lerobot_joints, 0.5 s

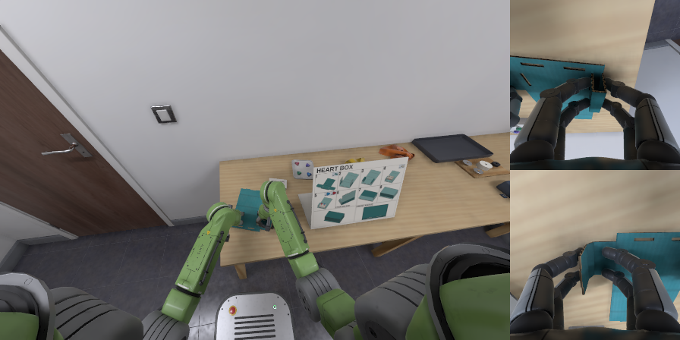R joints -17 -13 38 81 130 136 69, 434 -85 18, 0 1 -100, 22 98 1, 22, tips 18 -21 146, 18 18 146, -18 18 146, -18 -21 146. L joints -21 -44 72 67 19 -84 -53, 466 74 26, 42 -6 -91, 15 99 0, 13, tips 18 17 146, 18 -12 146, -18 -14 146, -18 15 146. Torso joints 730. Base. Head -3 49. Camera 110 -4 773, 65 -4 -76, -6 -100 0
{"right_j1.pos": -17.3, "right_j2.pos": -12.7, "right_j3.pos": 38.4, "right_j4.pos": 81.1, "right_j5.pos": 129.7, "right_j6.pos": 135.8, "right_j7.pos": 69.1, "right_grip.pos": 18, "right_thumb_x.pos": 18.5, "right_thumb_y.pos": -20.5, "right_thumb_z.pos": 146.0, "right_index_x.pos": 18.4, "right_index_y.pos": 17.9, "right_index_z.pos": 145.7, "right_middle_x.pos": -18.4, "right_middle_y.pos": 17.8, "right_middle_z.pos": 145.5, "right_ring_x.pos": -18.4, "right_ring_y.pos": -20.6, "right_ring_z.pos": 145.8, "left_j1.pos": -21.0, "left_j2.pos": -44.4, "left_j3.pos": 72.2, "left_j4.pos": 67.1, "left_j5.pos": 18.6, "left_j6.pos": -83.7, "left_j7.pos": -52.7, "left_grip.pos": 10, "left_thumb_x.pos": 18.2, "left_thumb_y.pos": 17.3, "left_thumb_z.pos": 145.5, "left_index_x.pos": 18.4, "left_index_y.pos": -11.9, "left_index_z.pos": 145.6, "left_middle_x.pos": -18.4, "left_middle_y.pos": -13.8, "left_middle_z.pos": 145.5, "left_ring_x.pos": -18.4, "left_ring_y.pos": 15.2, "left_ring_z.pos": 146.4, "t1.pos": 730.0, "forward.pos": 0.0, "left.pos": 0.0, "turn_left.pos": 0.0, "pan.pos": -3.4, "tilt.pos": 49.2}

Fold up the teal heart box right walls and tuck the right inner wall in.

{"right_j1.pos": -12.3, "right_j2.pos": -13.7, "right_j3.pos": 34.6, "right_j4.pos": 88.4, "right_j5.pos": 146.7, "right_j6.pos": 129.3, "right_j7.pos": 72.0, "right_grip.pos": 43, "right_thumb_x.pos": 18.4, "right_thumb_y.pos": -37.9, "right_thumb_z.pos": 146.2, "right_index_x.pos": 18.4, "right_index_y.pos": 33.5, "right_index_z.pos": 146.6, "right_middle_x.pos": -18.4, "right_middle_y.pos": 34.1, "right_middle_z.pos": 146.4, "right_ring_x.pos": -18.4, "right_ring_y.pos": -38.4, "right_ring_z.pos": 146.0, "left_j1.pos": -21.1, "left_j2.pos": -44.3, "left_j3.pos": 72.2, "left_j4.pos": 67.0, "left_j5.pos": 18.4, "left_j6.pos": -83.7, "left_j7.pos": -52.5, "left_grip.pos": 0, "left_thumb_x.pos": 18.2, "left_thumb_y.pos": 8.0, "left_thumb_z.pos": 142.2, "left_index_x.pos": 18.4, "left_index_y.pos": 1.6, "left_index_z.pos": 140.1, "left_middle_x.pos": -18.4, "left_middle_y.pos": 4.4, "left_middle_z.pos": 138.2, "left_ring_x.pos": -18.4, "left_ring_y.pos": -7.8, "left_ring_z.pos": 134.4, "t1.pos": 730.0, "forward.pos": -0.1, "left.pos": 0.0, "turn_left.pos": 0.0, "pan.pos": -3.4, "tilt.pos": 49.2}
